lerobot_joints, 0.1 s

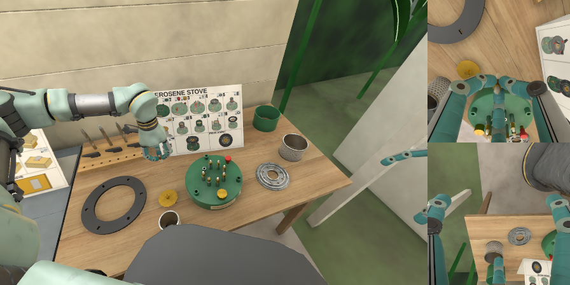R joints 113 75 -96 117 -123 127 88, 378 -400 298, 0 0 -100, 1 100 0, 142, tips 0 -82 147, 71 41 147, -71 41 147. L joints 93 54 -103 108 -121 96 55, 466 296 146, 0 1 -100, 86 51 0, 7, tips 0 9 145, 11 -6 145, -12 -7 146. Torso joints 405. Base. Camera 104 16 641, 68 14 -72, 20 -98 0
{"right_j1.pos": 113.0, "right_j2.pos": 75.0, "right_j3.pos": -96.3, "right_j4.pos": 116.7, "right_j5.pos": -122.6, "right_j6.pos": 126.9, "right_j7.pos": 88.1, "right_grip.pos": 100, "right_thumb_x.pos": 0.0, "right_thumb_y.pos": -81.8, "right_thumb_z.pos": 146.7, "right_index_x.pos": 70.7, "right_index_y.pos": 40.8, "right_index_z.pos": 146.7, "right_middle_x.pos": -70.8, "right_middle_y.pos": 40.7, "right_middle_z.pos": 146.7, "left_j1.pos": 93.1, "left_j2.pos": 54.5, "left_j3.pos": -103.0, "left_j4.pos": 108.1, "left_j5.pos": -120.6, "left_j6.pos": 95.5, "left_j7.pos": 55.3, "left_grip.pos": 5, "left_thumb_x.pos": 0.0, "left_thumb_y.pos": 9.0, "left_thumb_z.pos": 145.5, "left_index_x.pos": 10.6, "left_index_y.pos": -5.9, "left_index_z.pos": 145.5, "left_middle_x.pos": -12.0, "left_middle_y.pos": -6.5, "left_middle_z.pos": 145.6, "t1.pos": 404.9, "forward.pos": 0.0, "left.pos": 0.0, "turn_left.pos": 0.0}

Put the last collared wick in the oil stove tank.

{"right_j1.pos": 113.4, "right_j2.pos": 74.9, "right_j3.pos": -96.3, "right_j4.pos": 116.6, "right_j5.pos": -122.6, "right_j6.pos": 127.3, "right_j7.pos": 87.9, "right_grip.pos": 100, "right_thumb_x.pos": 0.0, "right_thumb_y.pos": -81.8, "right_thumb_z.pos": 146.7, "right_index_x.pos": 70.7, "right_index_y.pos": 40.7, "right_index_z.pos": 146.8, "right_middle_x.pos": -70.7, "right_middle_y.pos": 40.7, "right_middle_z.pos": 146.8, "left_j1.pos": 93.7, "left_j2.pos": 45.7, "left_j3.pos": -102.6, "left_j4.pos": 108.3, "left_j5.pos": -119.9, "left_j6.pos": 96.0, "left_j7.pos": 57.3, "left_grip.pos": 0, "left_thumb_x.pos": 0.0, "left_thumb_y.pos": 0.2, "left_thumb_z.pos": 140.8, "left_index_x.pos": -1.9, "left_index_y.pos": 0.8, "left_index_z.pos": 138.5, "left_middle_x.pos": 1.2, "left_middle_y.pos": 0.5, "left_middle_z.pos": 138.4, "t1.pos": 402.4, "forward.pos": 0.0, "left.pos": 0.0, "turn_left.pos": 0.0}
